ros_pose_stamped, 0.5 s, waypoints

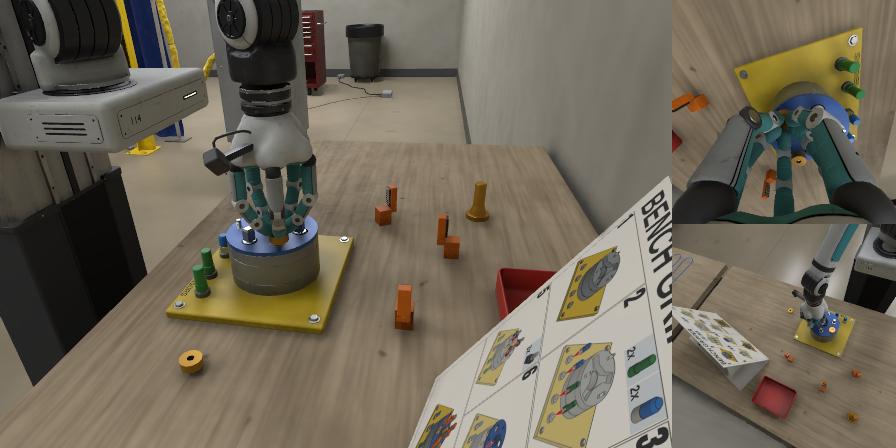R 436 -183 117, 0 0 -100, -34 94 0, 12, tips 0 -14 146, 14 -3 146, 9 10 146, -8 11 147, -11 -3 145. Base. Camera 626 -697 392, -19 87 -46, 98 20 -4
pose: {position: {x: 0.4359, y: -0.1829, z: 0.1167}, orientation: {x: 0.171, y: -0.985, z: 0.000, w: 0.001}}
gripper: {position: 0.0119}
thumb: {thumb_x: 0.0000, thumb_y: -0.0140, thumb_z: 0.1462}
index: {index_x: 0.0143, index_y: -0.0034, index_z: 0.1464}
middle: {middle_x: 0.0095, middle_y: 0.0102, middle_z: 0.1463}
ring: {ring_x: -0.0079, ring_y: 0.0114, ring_z: 0.1469}
little: {little_x: -0.0109, little_y: -0.0031, little_z: 0.1454}
base: {forward: 0.0000, left: 0.0000, turn_left: 0.000}

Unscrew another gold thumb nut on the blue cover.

pose: {position: {x: 0.4344, y: -0.1820, z: 0.1124}, orientation: {x: 0.428, y: -0.904, z: 0.001, w: -0.002}}
gripper: {position: 0.0153}
thumb: {thumb_x: 0.0000, thumb_y: -0.0138, thumb_z: 0.1461}
index: {index_x: 0.0174, index_y: -0.0069, index_z: 0.1495}
middle: {middle_x: 0.0132, middle_y: 0.0155, middle_z: 0.1503}
ring: {ring_x: -0.0084, ring_y: 0.0111, ring_z: 0.1464}
little: {little_x: -0.0129, little_y: -0.0041, little_z: 0.1464}
